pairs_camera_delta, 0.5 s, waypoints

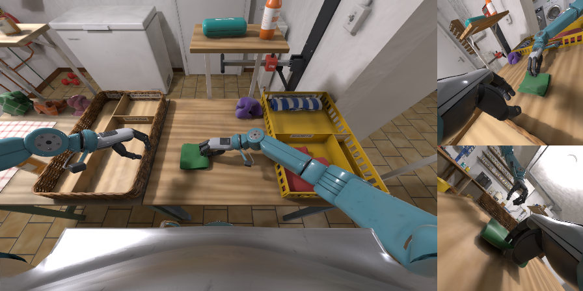R -53 37 638, -56 42 71, -83 -34 -44, 13, tips 14 34 123, 21 64 125, 4 62 124. L -269 22 517, 31 53 79, -59 76 -27, 26, tips 15 -27 124, 21 -67 125, 4 -67 126. Base. Head 0 57. Camera 581, 0 -54 -84

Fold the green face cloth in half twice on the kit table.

R: position x=-6 y=-16 z=-25 rotation rx=+0.1 ry=+3.1 rz=-1.7 grip=-13 thumb thumb_x=+3 thumb_y=+14 thumb_z=-5 index index_x=+0 index_y=-11 index_z=-3 middle middle_x=+0 middle_y=-2 middle_z=+0 | L: position x=+0 y=+0 z=+0 grip=+1 thumb thumb_x=+0 thumb_y=+0 thumb_z=+0 index index_x=+0 index_y=+0 index_z=+0 | base forward=+0 left=+0 turn_left=+0.0
